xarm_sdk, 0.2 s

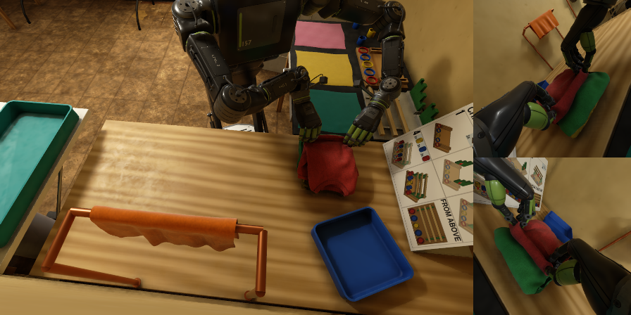R 397 105 90, 25 0 -97, 97 1 25, 0, tips 19 45 122, 23 61 127, 4 57 125, -13 51 122, -28 53 109. L 458 236 90, 21 -35 -91, -46 79 -41, 0, tips 13 -45 121, 20 -60 126, 4 -58 124, -13 -53 122, -28 -56 109. Base. Camera 801 -332 812, -49 18 -86, 34 94 0
right.set_servo_cartesian([396.7, 105.2, 90.1, 165.7, 0.1, 90.5])
right.set_gripper_position(0)
right.move_thumb(18.6, 45.2, 122.3)
right.move_index(22.8, 60.8, 126.9)
right.move_middle(3.8, 56.5, 125.1)
right.move_ring(-12.7, 50.8, 121.7)
right.move_little(-27.7, 52.7, 109.3)
left.set_servo_cartesian([458.0, 235.6, 90.1, -155.9, 0.1, -149.7])
left.set_gripper_position(0)
left.move_thumb(12.5, -44.7, 121.2)
left.move_index(19.6, -59.8, 125.8)
left.move_middle(3.8, -58.2, 124.1)
left.move_ring(-12.6, -53.2, 121.7)
left.move_little(-27.9, -55.7, 109.5)
base.move(0.0, 0.0, 0.0)

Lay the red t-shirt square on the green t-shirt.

right.set_servo_cartesian([393.7, 106.2, 87.8, 166.1, -0.1, 90.6])
right.set_gripper_position(88)
right.move_thumb(15.7, 30.7, 123.8)
right.move_index(20.9, 64.3, 125.4)
right.move_middle(3.8, 65.0, 125.1)
right.move_ring(-12.7, 62.5, 121.7)
right.move_little(-27.7, 66.0, 109.3)
left.set_servo_cartesian([455.8, 236.4, 88.6, -156.0, 0.0, -149.7])
left.set_gripper_position(113)
left.move_thumb(15.2, -30.1, 123.8)
left.move_index(20.7, -64.8, 124.8)
left.move_middle(3.8, -65.7, 125.1)
left.move_ring(-12.6, -63.8, 121.7)
left.move_little(-27.9, -66.4, 109.5)
